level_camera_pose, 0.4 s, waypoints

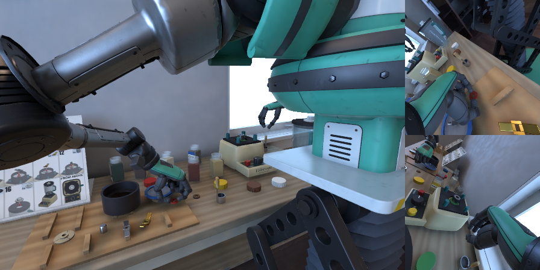R 305 193 942, -26 96 2, -96 -26 6, 10, tips 15 35 124, 21 59 125, 4 60 125, -12 60 122, -27 62 109. L -94 332 525, 0 100 0, -96 0 -28, 8, tips 18 -30 107, 18 -62 108, 7 -45 65, -10 -41 58, -22 -41 52. Base. Camera 343, -1 24 97, 100 3 0
R576548485474596502404474506010t500500500i500500500m500500500r500500500l500500500 L476583381500600500404500472008t500500500i500500500m500500500r500500500l500500500 B500500500

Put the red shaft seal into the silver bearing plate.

L475576382500600500414500450000t500497498i500504498
